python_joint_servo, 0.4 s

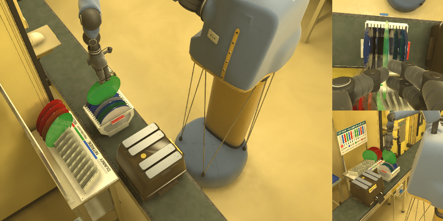R joints 123 68 -122 129 -77 9 70, 562 -396 386, 2 8 -100, 18 98 8, 0, tips 0 -9 176, 15 8 177, -15 9 177. Torso joints 854. Base. Camera 1188 581 1811, -41 -36 -84, -68 73 2
arm.servo_j([2.146, 1.191, -2.136, 2.259, -1.346, 0.165, 1.214])
arm.gripper.move(0.000)
arm.move_thumb(0.000, -0.009, 0.176)
arm.move_index(0.015, 0.008, 0.177)
arm.move_middle(-0.015, 0.009, 0.177)
torso.move(0.854)
base.move(0.000, 0.000, 0.000)

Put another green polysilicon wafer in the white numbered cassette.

arm.servo_j([2.047, 1.195, -2.159, 2.249, -1.277, 0.069, 1.199])
arm.move_thumb(0.000, 0.006, 0.168)
arm.move_index(0.015, -0.004, 0.172)
arm.move_middle(-0.015, -0.003, 0.172)
base.move(0.000, 0.000, -0.001)
